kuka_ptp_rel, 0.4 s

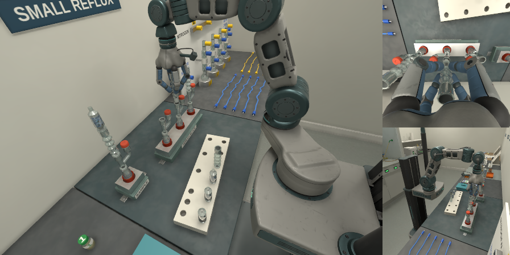R joints 57 -57 19 80 0 81 -45, 560 -136 270, 0 0 -100, 70 71 0, 22, tips 0 -21 156, 21 0 156, 0 20 156, -21 0 156. Torso joints 592. Base. Camera 193 390 604, 38 -65 -66, -89 -45 -7

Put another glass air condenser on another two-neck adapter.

PTP_REL {A1 0.30, A2 -0.42, A3 0.46, A4 1.28, A5 0.06, A6 -1.74, A7 0.06}
GRIP(6.7)
